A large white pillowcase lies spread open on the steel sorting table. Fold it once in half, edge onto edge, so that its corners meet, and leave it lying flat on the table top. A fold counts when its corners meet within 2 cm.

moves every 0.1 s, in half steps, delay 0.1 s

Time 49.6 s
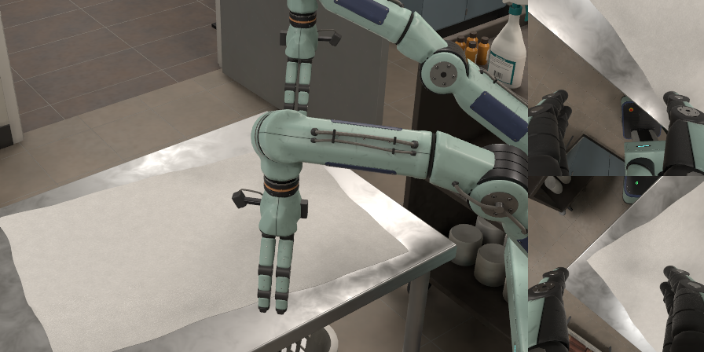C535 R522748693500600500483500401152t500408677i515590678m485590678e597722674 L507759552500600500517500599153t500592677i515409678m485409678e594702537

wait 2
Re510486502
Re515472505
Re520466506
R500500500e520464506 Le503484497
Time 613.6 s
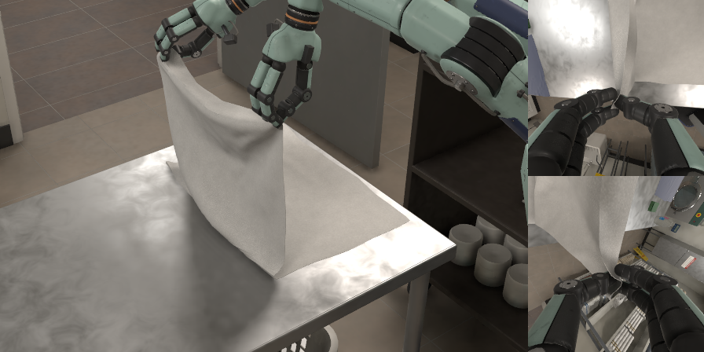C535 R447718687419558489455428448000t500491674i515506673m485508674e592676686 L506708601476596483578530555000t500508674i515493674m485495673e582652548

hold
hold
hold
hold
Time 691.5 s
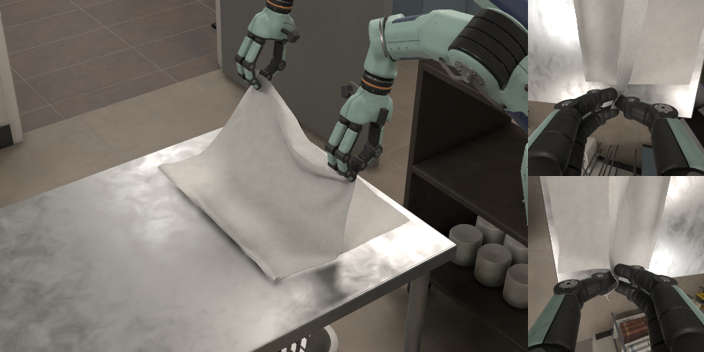C535 R497747707472595484423467446000t500491674i515506673m485507674e602669698 L543749615476596483578530555000t500508674i515493674m485495673e585648548

L501502499
hold
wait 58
L501500501
R501508501 L507508505
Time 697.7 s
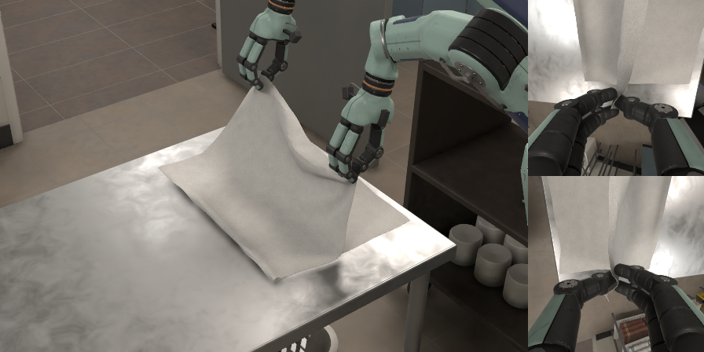C535 R497748707472595484423468446000t500491674i515506673m485507673e602668698 L544749615476596483578529555000t500508674i515493674m485495673e585648548

R501516507 L514516509499502501500
R502528511499500501500 L522524518497502503500
R504534516497500503500 L529530525497500503500
R508544520 L533538527497500503500
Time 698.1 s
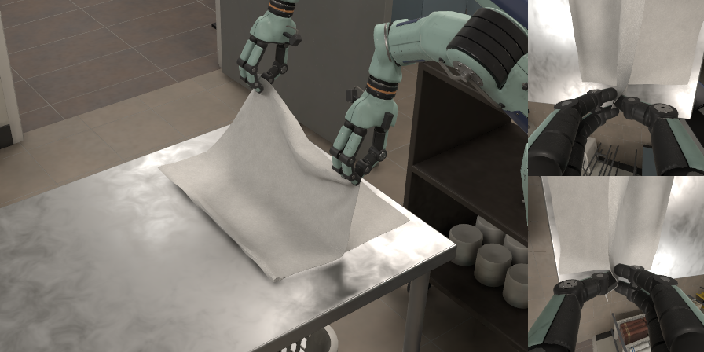C535 R497752709471594483423467446000t500491674i515506673m485507673e602670700 L547753617475595482578531554000t500508674i515493674m485495673e585650553

R510548523497500503500 L533542527498500504500
R512548522497498503500 L536544527498500504500e493516539
R515544525497498503500 L539544527497500506500e494518544
R519542523497500503500 L539546527
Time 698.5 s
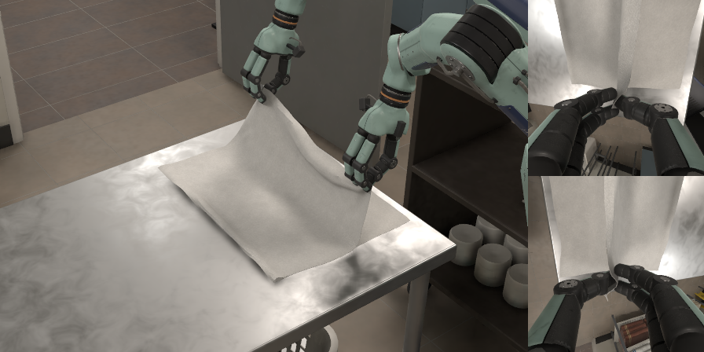C535 R500762713470593481424465446000t500491674i515506673m485507673e604674705 L554762623472594480577534554000t500508674i515493674m485495673e584653562

R525542521497500503500 L536548527497500503500
R526542519497500503500 L534546525497500503500
R525542518 L533542524498502504500
R523540519499500501500 L530538521498502504500
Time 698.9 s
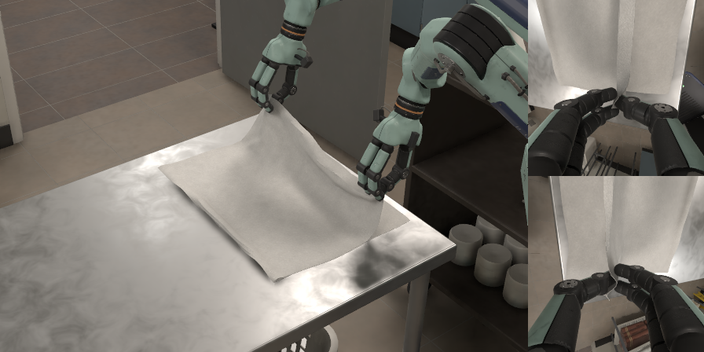C535 R504770717468593479424462447000t500491674i515506673m485507673e606675710 L561771628470593478576537553000t500508674i515493674m485495673e584656570

R521534516 L528534518
R519532515499500501500 L522530515
R519530512 L519526512
R517526512 L519524509
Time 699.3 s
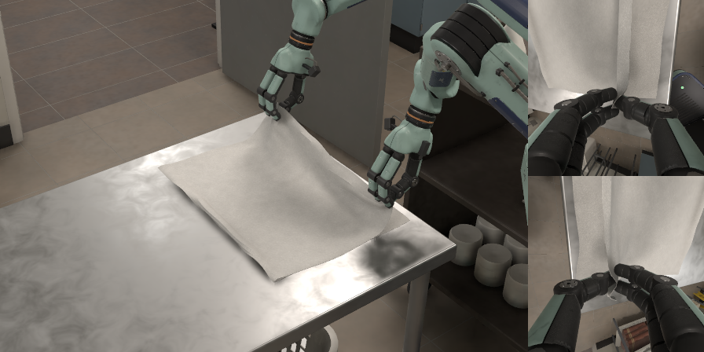C535 R509779721468592478425461447000t500491674i515506673m485507673e609677715 L567779632468592478576539552000t500508674i515493674m485495673e584660579

R514522512 L519522509
R512518508 L515518508
R510514505 L510514507
L506508503
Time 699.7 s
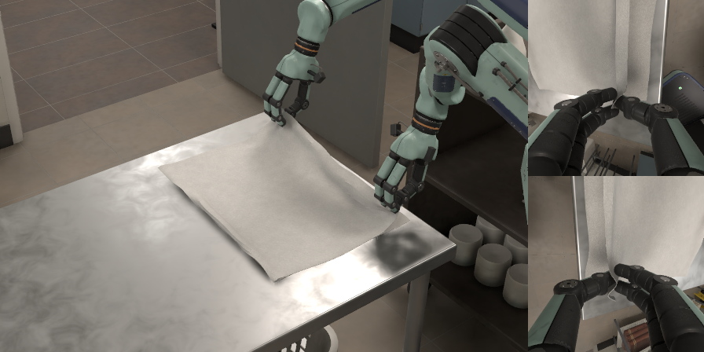C535 R512783723468592478425461447000t500491674i515506673m485507673e610678716 L570783634468592478576539552000t500508674i515493674m485495673e585662582

hold
hold
hold
hold
hold
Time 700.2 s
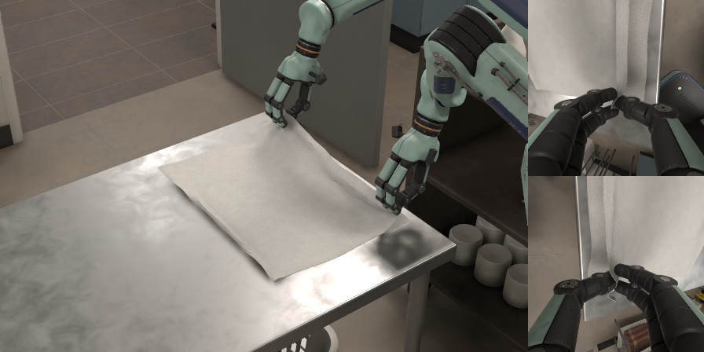C535 R512784724468592478425461447000t500491674i515506673m485507673e610679717 L571784634468592478576539552000t500508674i515493674m485495673e585663583

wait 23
R503504503 L501504504
R504510507 L504508507
R505516509499500499500 L507512507
R505518509 L508514506500498500500
R505518509 L508514506
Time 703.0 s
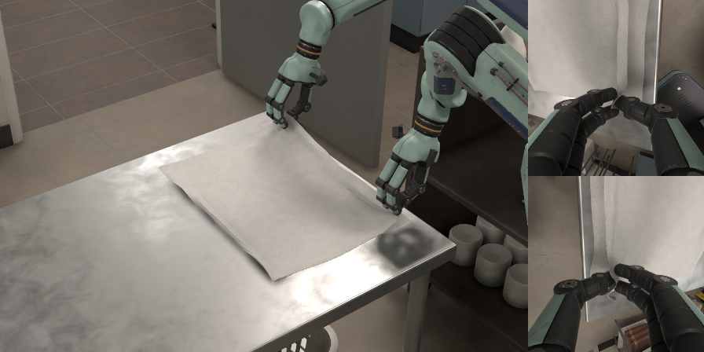C535 R513786725468592478424461447000t500491674i515506673m485507673e610681718 L572786636468592478576539552000t500508674i515493674m485495673e585664585

R505516509 L508514506
R505512509 L507510505
R504510507 L506508503e497510506
Le496508501
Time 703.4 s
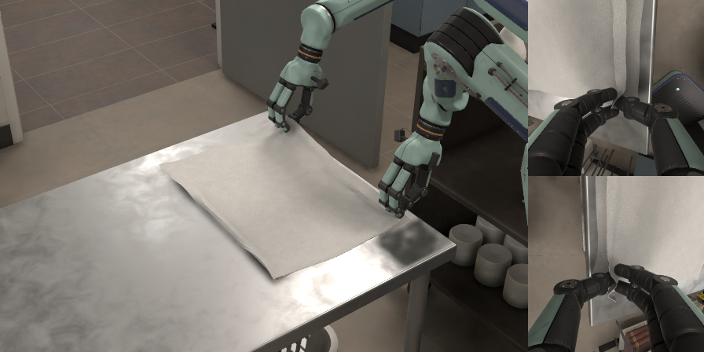C535 R514789727468592477424461447000t500491674i515506673m485507673e610682719 L574789637468592477575539553000t500508674i515493674m485495673e585665587

L500502500
R500500500 L500500500
hold
hold
hold
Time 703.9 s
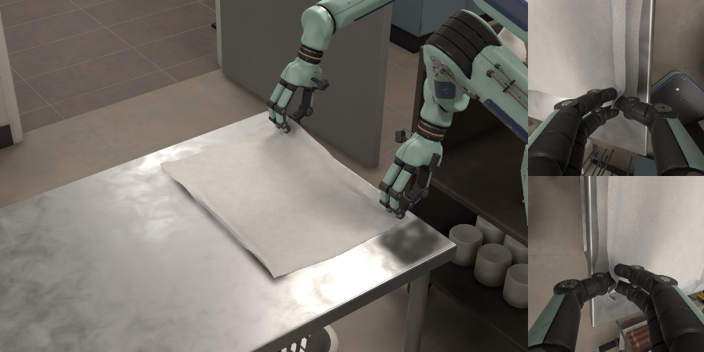C535 R514790727468592477424461447000t500491674i515506673m485507673e610683719 L574789637468592478575539553000t500508674i515493674m485495673e584666587

R500498497500498500500t500489502i500513506m500513505 L499498499t500513503i500488505m500486506
R499496496t500483503i500520507m500519506 L497498497t500519504i500482506m500479507
R497496497t500477503i500526507m500525506 L494498497t500525504i500475506m500473507
R496496498t500485501i500516502m500515502 L494496497t500515501i500484502m500484502
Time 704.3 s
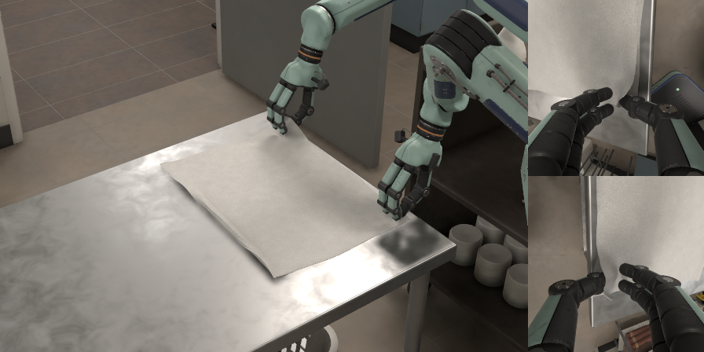C535 R514789727468592477425461447024t500477677i515523679m485523679e610683719 L573789637468592478575539553025t500525677i515478679m485477679e584666586

R496496498t500489500i500509499m500509499 L494494497t500509499i500490499m500491499
R494498497t500488500i500507499m500507499 L496496496t500509499i500493498m500494498
R496498496t500485500i500508499m500508499 L495496494t500509500i500492499m500492499
R496496496t500486500m500507500 L495496494t500506500
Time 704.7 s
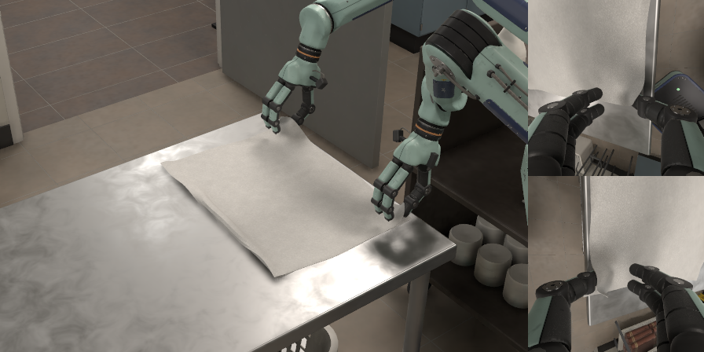C535 R513788726468592477425461447047t500464676i515534679m485534678e610682718 L572788636468592478575539553049t500537677i515466678m485466678e584665585

R496496496t500488500 L496496496
R496498496 L496494498
R496500496 L496494498
R496498496t500498500 L494494497
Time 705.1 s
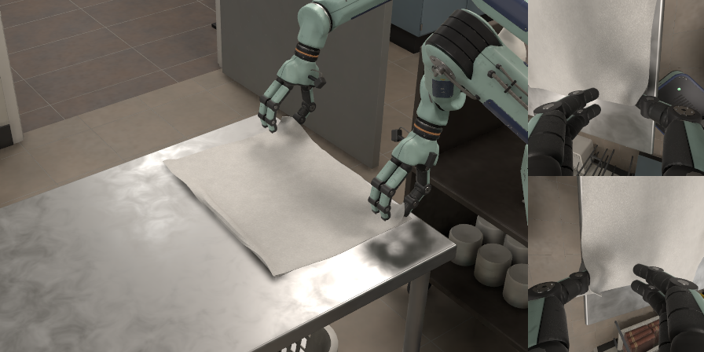C535 R512787725468592477425461447061t500455676i515538678m485538678e609682717 L571787635468592478575539553055t500540677i515462678m485462678e584665584

R496498498t500500501 L496496496
R496496498t500502501
Rt500505501
Rt500505500
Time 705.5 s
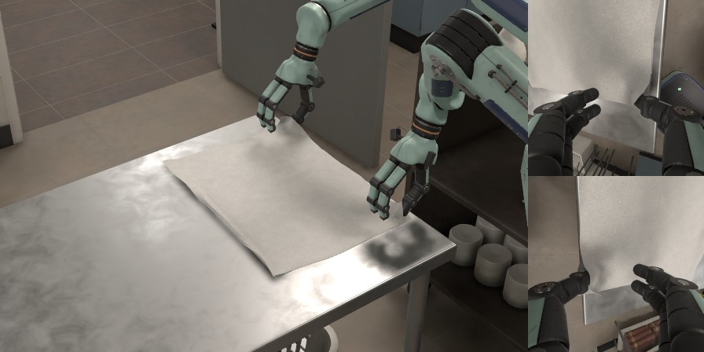C535 R511787725468592477425461447060t500455677i515538678m485538678e609682717 L571786635468592478575539553055t500540677i515462678m485462678e584664583

Rt500504500
hold
hold
R500494500t500501500 L499496499
R500490500 L500494500
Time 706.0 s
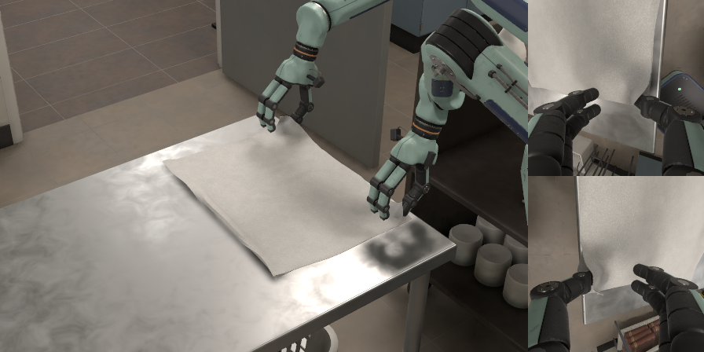C535 R511787725468592477425461447056t500460677i515538678m485538678e609682717 L571786635468592478575539553055t500540677i515462678m485462678e584664583

R500488500 L501492501
R501490501 L504494502
R507492505 L506496503
R510496505 L508498506
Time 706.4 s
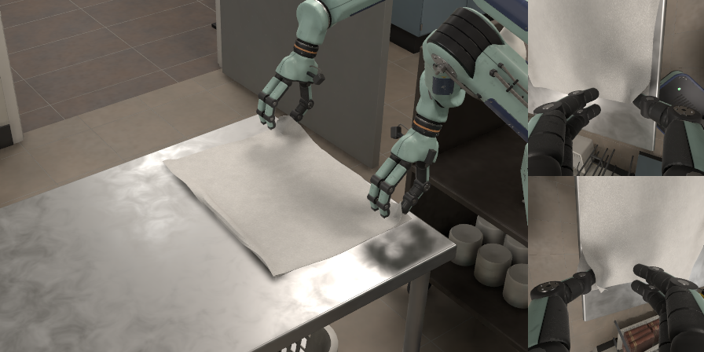C535 R512784725468592477425461447055t500460677i515538678m485538678e610681717 L571785635468592478575539553055t500540677i515462678m485462678e584663583

R511498506 L510500507
R508500506 L510500507
R505502506
L501500501
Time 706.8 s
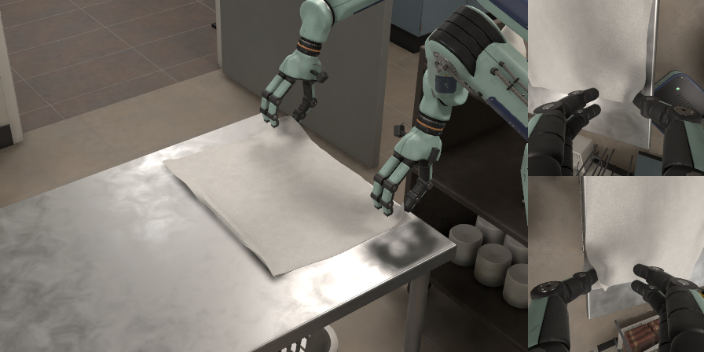C535 R513784726468592477425461447055t500460677i515538678m485538678e611680718 L573785636468592478575539553055t500540677i515462678m485462678e585663585

R501500499
hold
hold
hold
R503500503 L504500502
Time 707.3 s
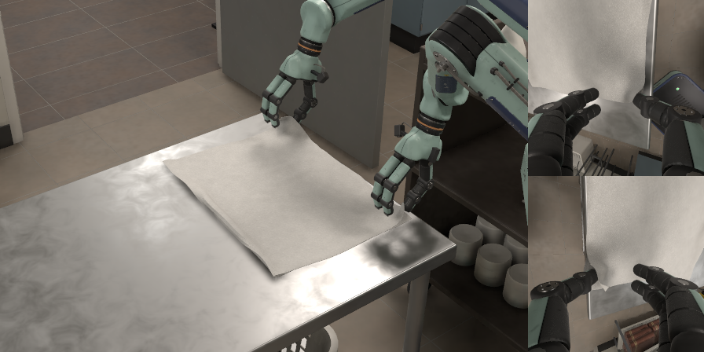C535 R514784726468592477425461447055t500460677i515538678m485538678e611680718 L573785637468592478575539553055t500540677i515462678m485462678e585664585

R508500506 L510500505
R514498509 L514500509
R517498512 L515500510
R515496513 L517498512
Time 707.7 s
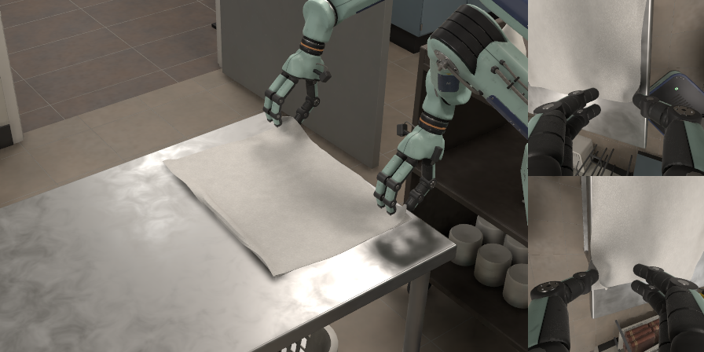C535 R516784728468592477425461447055t500460677i515538678m485538678e612679719 L575785638468592478575539553055t500540677i515462678m485462678e586664586

R514496512 L518496513
R517492512 L518490513
R519488512 L517484512
R518476513 L517474512
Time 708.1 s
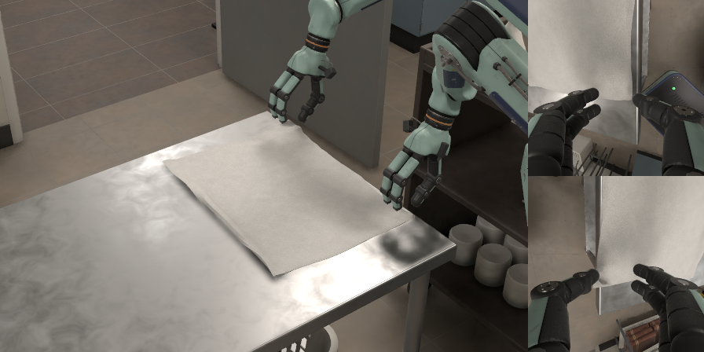C535 R519783731468592477425461447055t500460677i515538678m485538678e616677721 L579783641468592478575539553055t500540677i515462678m485462678e589663589

R515466510 L515466510
R508460506 L511458506
R501456501 L506456503
R497452497 L500454500e506480483
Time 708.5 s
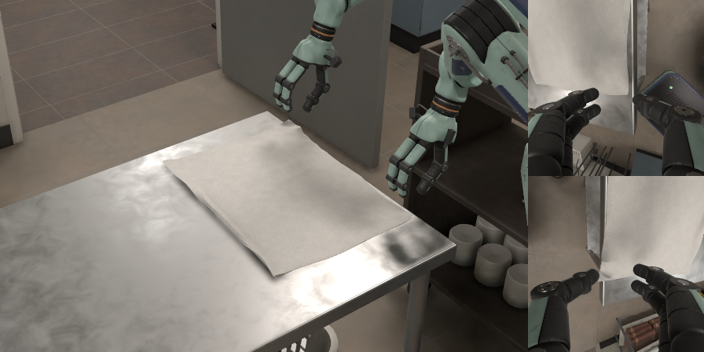C535 R521775733468592477425461447055t500460677i515538678m485538678e619672720 L582775643468592478575539553055t500540677i515462678m485462678e592658587

R496454496 L494454497
R494462497 L493460495
R494472497 L495472494
R496484498 L497486497
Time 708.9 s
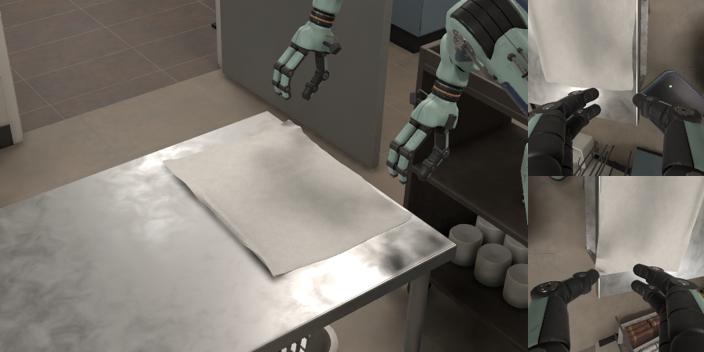C535 R520767732468592477425461447055t500460677i515538678m485538678e619669718 L580767642468592478575539553055t500540677i515462678m485462678e593654583

hold
hold
L500500500
Lt500489500i500487500m500487500
Lt500485500i500482501m500482501
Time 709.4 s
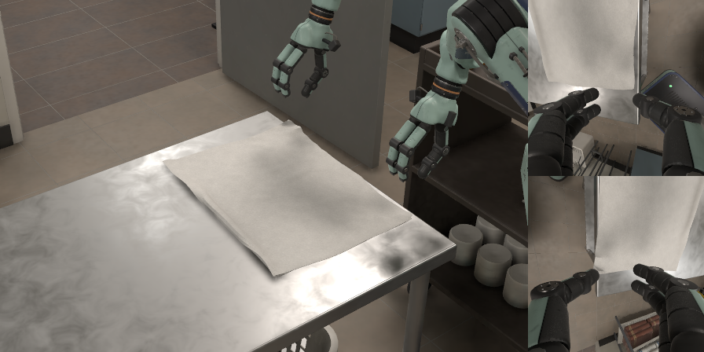C535 R520766732468592477425461447055t500460677i515538678m485538678e619669718 L580766642468592478575539553055t500538677i515460678m485460678e593654583

Lt500475493i500482501m500482501
Lt500474489i500482499m500482499
Lt500475488i500483499m500483499
Lt500477486i500486499m500486499
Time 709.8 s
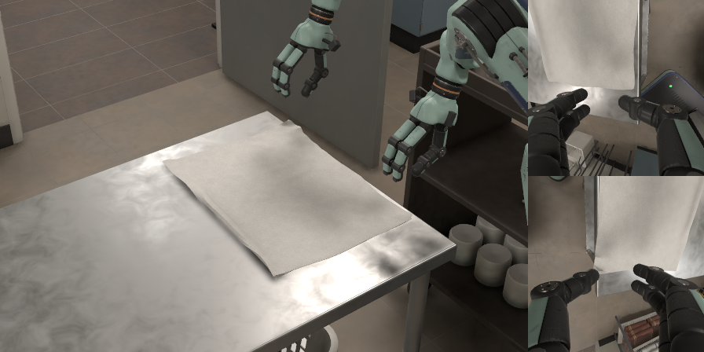C535 R520766732468592477425461447055t500460677i515538678m485538678e619669718 L580766642468592478575539553048t500508667i515437678m485437678e593654583

Lt500481488i500490500m500490500
Lt500483488i500493500m500492500
Lt500486490i500493500m500493500
Lt500487491i500494500m500494500
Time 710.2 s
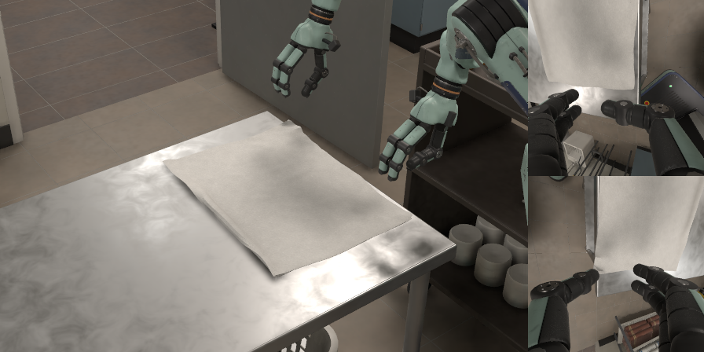C535 R520766732468592477425461447055t500460677i515538678m485538678e619669718 L580766642468592478575539553039t500487654i515427678m485426678e593654583

Lt500488492
Lt500490493
Lt500494494i500499500
Rt500511500i500513500m500513500 Lt500497495
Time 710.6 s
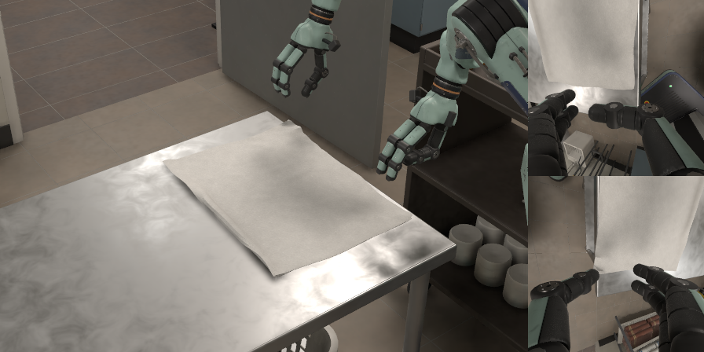C535 R520766732468592477425461447055t500460677i515538678m485538678e619669718 L580766642468592478575539553029t500473644i515422678m485421678e593654583

Rt500516500i500518501m500518501 Lt500499496
Rt500525492i500518501m500518501 Lt500500497
Rt500526489i500518499m500518499 Lt500501497
Rt500525488i500517499m500517499 Lt500502498
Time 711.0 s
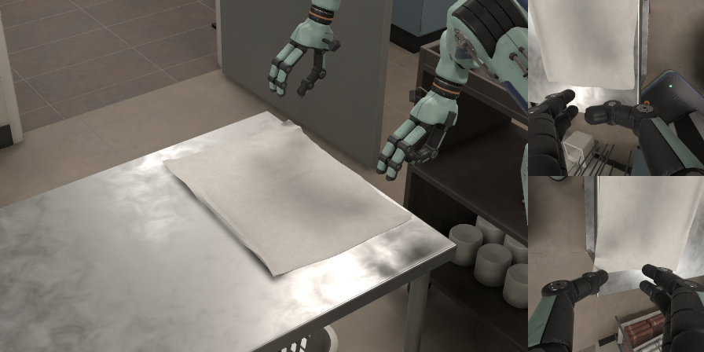C535 R520766732468592477425461447050t500485671i515557679m485557679e619669718 L580766642468592478575539553028t500472639i515422678m485421678e593654583

Rt500522486i500515499m500515499 Lt500501498
Rt500519487i500510499m500510499 Lt500500497
Rt500517488i500508500m500508500 Lt500499496
Rt500514491i500507500m500507500 Lt500499496
